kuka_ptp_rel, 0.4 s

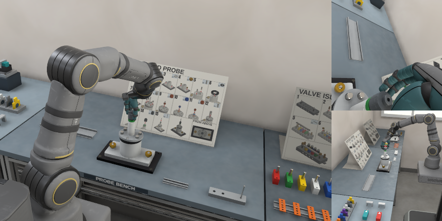R joints 23 11 5 104 39 51 -81, 490 -37 1043, -1 -2 -100, 74 67 -2, 32, tips 13 17 104, 20 62 106, 5 62 105. Torso joints 563. Base. Camera -407 -352 1592, 86 19 -48, 26 -96 9

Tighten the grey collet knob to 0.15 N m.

PTP_REL {A1 0.74, A2 19.54, A3 8.00, A4 -27.91, A5 -15.00, A6 31.15, A7 -25.79}
GRIP(32.6)
